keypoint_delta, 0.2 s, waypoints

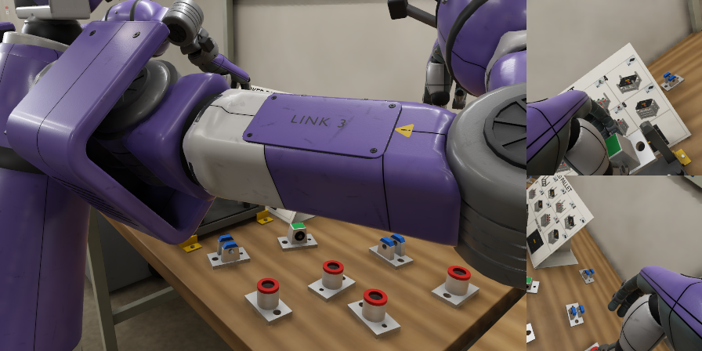R 243 145 567, 0 100 0, 32 0 95, 45, tips 15 17 124, 23 77 125, 6 77 125, -10 40 66. L -65 202 900, 0 100 1, -78 1 -63, 28, tips 15 -25 124, 24 -68 125, 7 -68 125, -10 -43 56. Base. Camera 451, 0 36 93, 100 0 0

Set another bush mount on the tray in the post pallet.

R500500500499501495502501504t500500500i500500500m500500500r500500500 L498556504512500509488500491t503473491i498513497m499514495r500500500 B500500500
